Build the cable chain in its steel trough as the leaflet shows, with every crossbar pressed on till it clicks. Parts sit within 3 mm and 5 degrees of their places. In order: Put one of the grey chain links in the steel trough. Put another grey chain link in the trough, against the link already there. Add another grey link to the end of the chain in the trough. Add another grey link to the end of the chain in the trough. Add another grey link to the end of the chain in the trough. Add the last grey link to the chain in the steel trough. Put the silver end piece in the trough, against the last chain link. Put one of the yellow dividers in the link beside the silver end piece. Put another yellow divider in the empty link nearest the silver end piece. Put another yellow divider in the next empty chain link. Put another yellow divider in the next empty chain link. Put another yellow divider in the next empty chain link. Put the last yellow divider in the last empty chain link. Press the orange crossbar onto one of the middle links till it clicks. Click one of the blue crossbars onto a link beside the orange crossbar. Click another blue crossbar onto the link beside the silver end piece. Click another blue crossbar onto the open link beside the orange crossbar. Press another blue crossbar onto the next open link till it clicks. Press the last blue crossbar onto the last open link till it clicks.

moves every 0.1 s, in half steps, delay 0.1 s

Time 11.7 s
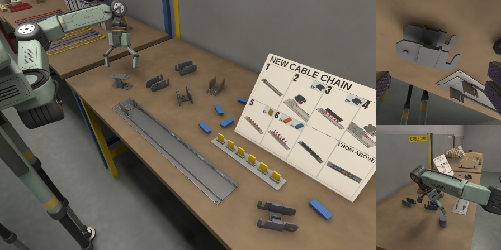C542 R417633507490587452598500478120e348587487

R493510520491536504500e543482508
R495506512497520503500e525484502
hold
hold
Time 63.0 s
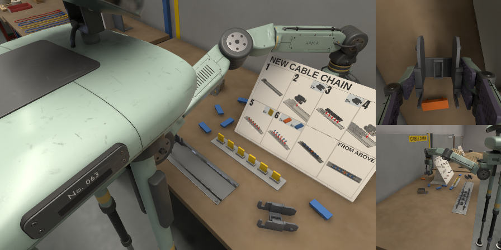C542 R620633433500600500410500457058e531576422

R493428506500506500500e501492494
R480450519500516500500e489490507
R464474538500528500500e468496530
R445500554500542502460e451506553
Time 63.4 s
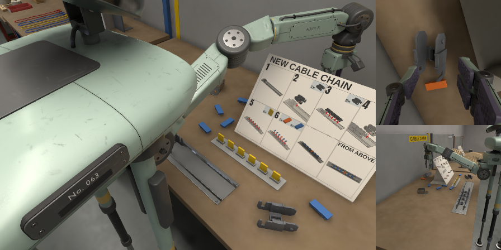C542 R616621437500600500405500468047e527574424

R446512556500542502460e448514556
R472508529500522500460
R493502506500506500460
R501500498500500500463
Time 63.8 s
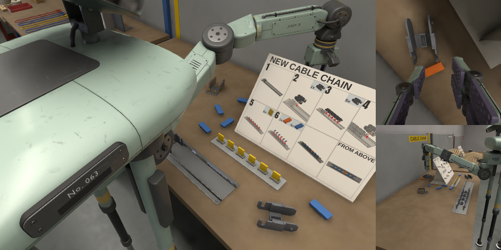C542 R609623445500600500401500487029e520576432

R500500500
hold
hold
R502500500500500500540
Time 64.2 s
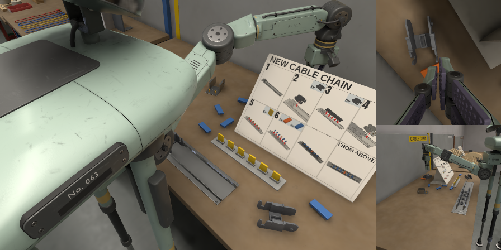C542 R609623445500600500401500487000e520576432

R509496496500496500540
R520490489500492500540
R533484482500488500540
R540480478500484500540
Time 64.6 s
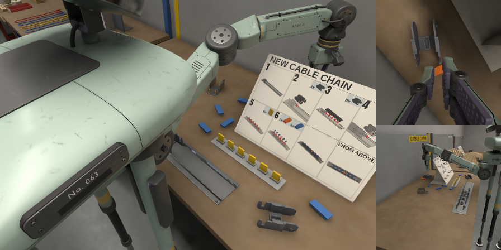C542 R613621443500600500402500481019e525576428

R536484479500486502540
R525488486502490501540
R513494493502496500540
R504498499500498498534
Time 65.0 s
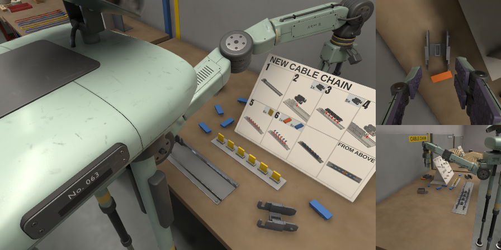C542 R619618439500600500403500474055e533578421

hold
R500502500500500500500
hold
R500500500
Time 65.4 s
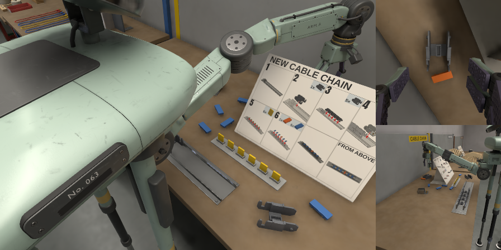C542 R619618439500600500404500474080e533578421

R500504500
R504520499502502500500e495496503
R508548498e491496506
R506574499e488498509
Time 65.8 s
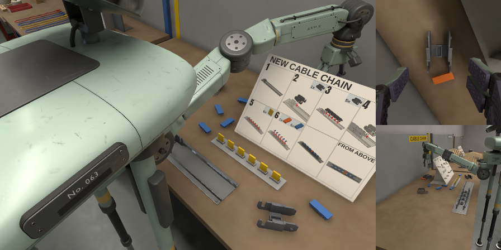C542 R619623439500600501403500474080e532577422

R500588500e485500514
R494582501e485500516
R492556502498498500500e488498509
R494524501
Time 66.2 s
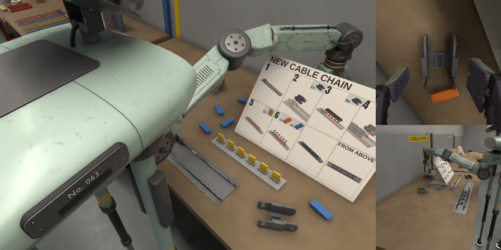C542 R619640439500600501404500474080e530577424

hold
hold
R500500500
hold
Re500490492
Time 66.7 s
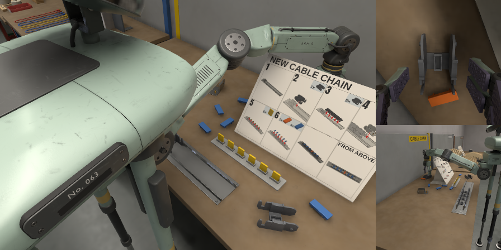C542 R618641439500600500404500473080e529577424

Re504480483
Re505474476
Re506474474
Re506478474
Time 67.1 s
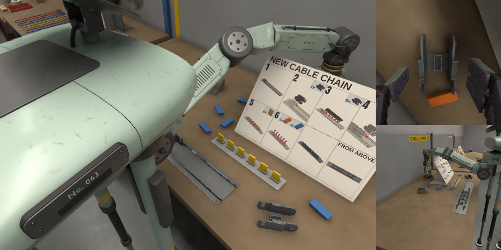C542 R618641439500600500404500473080e531572420

R500500500e508480473
Re508482473
Re507486480
hold
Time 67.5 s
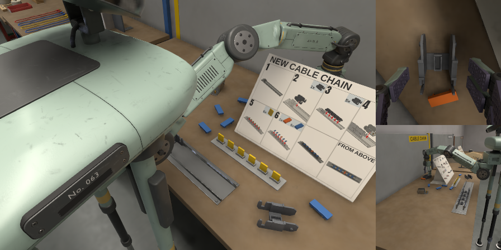C542 R618641439500600500404500473080e532569414

hold
hold
R500516502500500500492
R500532502e498516517
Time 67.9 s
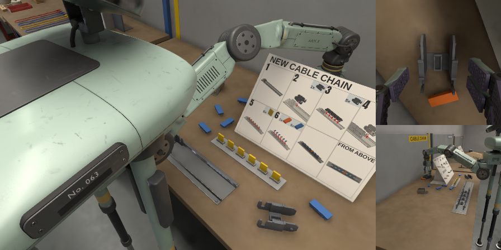C542 R618641439500600500404500473080e532569414

R500536502e495520522
R500530502500502500460e496518517
R500516500500502498460e497508511
R500504500500500500460e497502503
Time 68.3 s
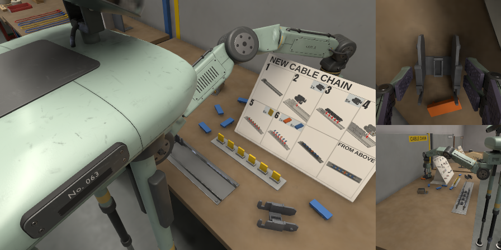C542 R618648440500600500403500474065e532572418

R500498500500500500460
R501500498500500500490
R500500500500500500490
R500496500500500500490
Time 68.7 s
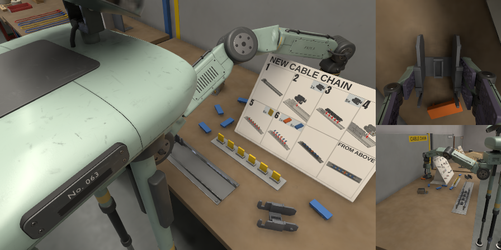C542 R618648439500600500403500474057e532573418

R500482500
R500464500e493498506
R500440500e490500511
R500424500e494500508
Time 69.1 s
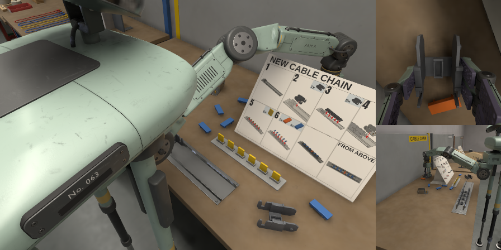C542 R618642439500600500403500474057e530572419

R498418500e498500500
R497420503e501500498
R488438511500508500500e495498505
R476464520500518500500e480498521
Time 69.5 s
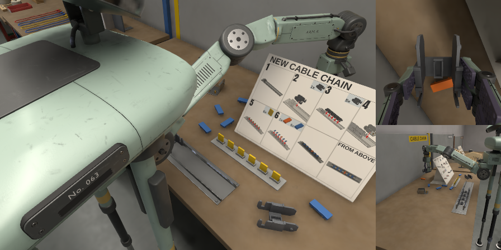C542 R618625440500600500403500475057e530571420

R458490537500530500500e458502547
R440508550500540500500e442510568
R430518558498548500500e432524574
R425522564499554502500e426534569
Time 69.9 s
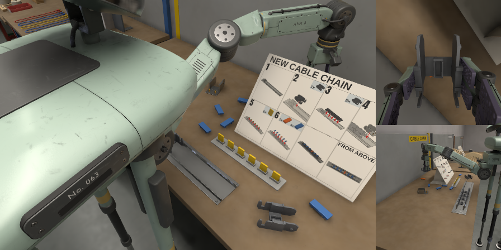C542 R607624449501600500400501501057e517574433

R423522564500554502500e428530561
R421522563500554500500e424516549
R414520560500556500500e418508543
R412518554499556502500e420506534
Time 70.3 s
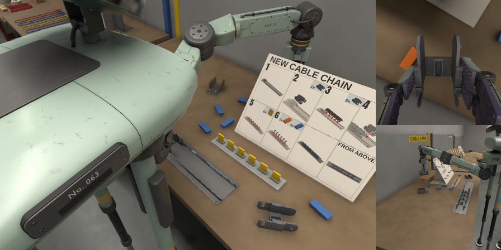C542 R590628463501600500409500542057e499578445

R409512549499556502500e418506528
R411508542500552502500e417506522
R416504537500546500500e424504516
R429502528498538500500e437504511
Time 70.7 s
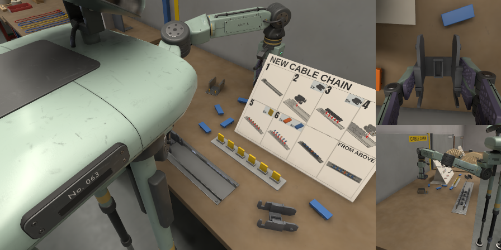C542 R570631473501600501434500575057e481579450

R447502519499528502500e456504507
R468502512500518502500
R485502506500510502500
hold
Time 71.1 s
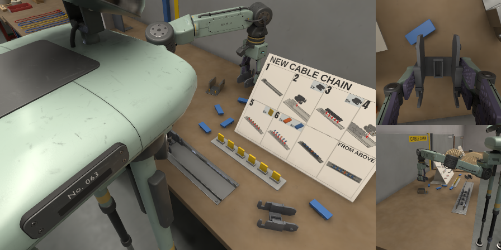C542 R560631477500600500449500586057e473580451

hold
hold
hold
B498503498
B494509495
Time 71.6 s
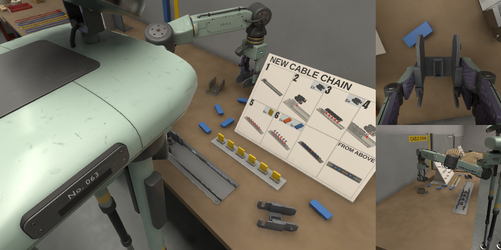C542 R560632477500600500450500586057e473580451

R498498500 B490515492
B486521490
B483527487
B481531484
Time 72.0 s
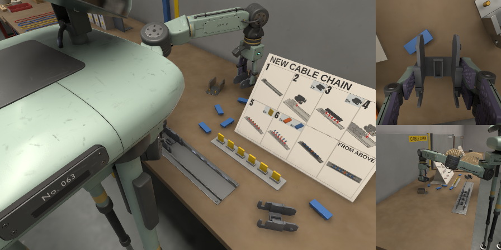C542 R555632474500600500452500588057e467580451

B479535482
B476538480
B475540480
B474541480
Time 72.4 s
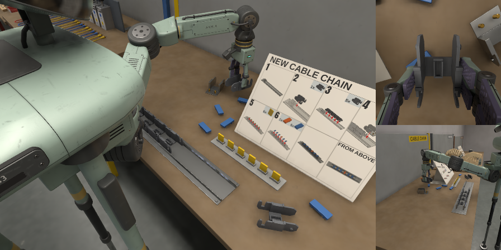C542 R545632469500600500457500590057e455580450

B475540480
B475540479
B476538480
B479534482
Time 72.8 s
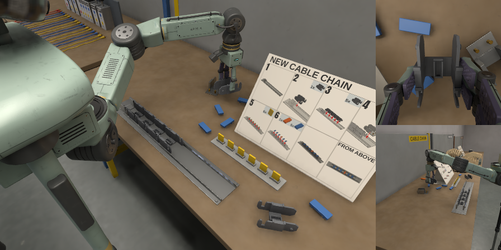C542 R533631464500600500463500593057e443580451

B481530484
B484525487
B487521490
B491515493
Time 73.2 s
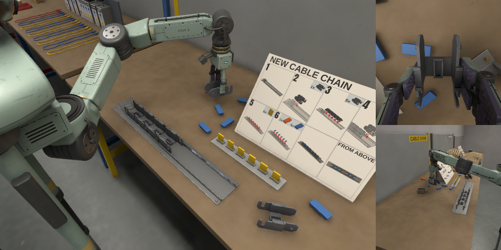C542 R524631460500600500467500594057e434580451

B495508496
hold
hold
hold
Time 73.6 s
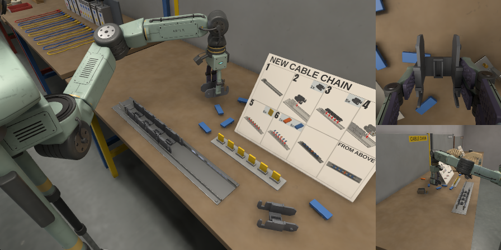C542 R522631460500600500468500595057e433580452

hold
hold
R492500485500508500500
R482500469500516500500
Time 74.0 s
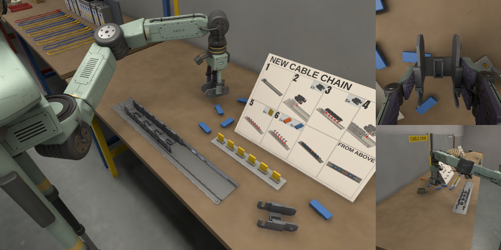C542 R522632458500600500470500595057e432580452

R469498450500526500500
R461498431500536500500e460492506
R452500419498542500500e458490504
R445500408499548502500e458494504
